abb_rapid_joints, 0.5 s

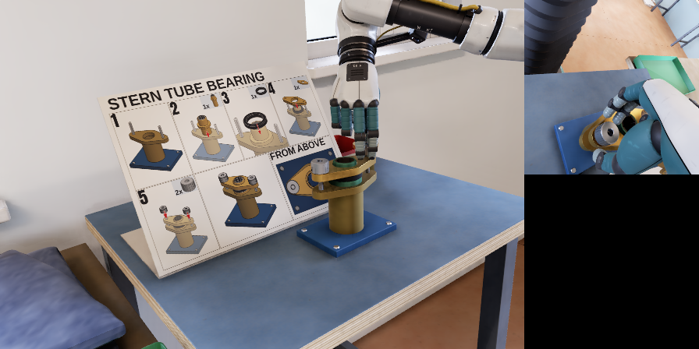R joints 14 43 97 83 -108 -81, 378 -349 145, 0 0 -100, -16 99 0, 41, tips 15 19 124, 24 75 125, 6 75 126, -10 40 66, -21 39 59. Torso joints 457. Base. Camera 246 401 383, 37 -86 -34, -93 -37 -9
MoveAbsJ [13.9,42.6,97.2,82.9,-107.5,-81.2], vmax, fine, tool0;
g_MoveTo 40.8;
Set_thumb [15.4,18.9,124.1];
Set_index [24.2,74.7,125.2];
Set_middle [6.2,74.8,125.7];
Set_ring [-9.9,40.2,65.8];
Set_little [-21.2,39.5,59.0];
Set_torso [457.0];
Set_base [0.0,0.0,0.0];

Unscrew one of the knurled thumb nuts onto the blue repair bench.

MoveAbsJ [-0.4,54.7,107.6,86.3,-78.3,-56.2], vmax, fine, tool0;
Set_thumb [15.5,18.7,124.1];
Set_index [24.2,75.6,125.3];
Set_middle [6.2,75.4,125.7];
Set_ring [-10.0,40.0,65.6];
Set_little [-21.3,38.8,59.4];
Set_base [-0.1,0.1,0.0];
